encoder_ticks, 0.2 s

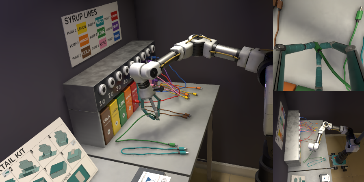R joints 105 17 -103 87 108 -94 -2, 580 -41 970, -17 -16 -97, 33 92 -21, 12, tips 0 -16 197, 9 4 198, -8 6 198. Torso joints 343. Base. Camera 128 1101 1681, 40 -82 -41, -91 -39 -10
3240,2240,881,3038,3275,976,2031,12,0,-16,197,9,4,198,-8,6,198,343,0,0,2048

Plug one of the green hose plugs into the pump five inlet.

3276,2413,843,3275,3030,1092,1816,24,0,6,189,-21,-12,183,22,-13,182,343,0,0,2048
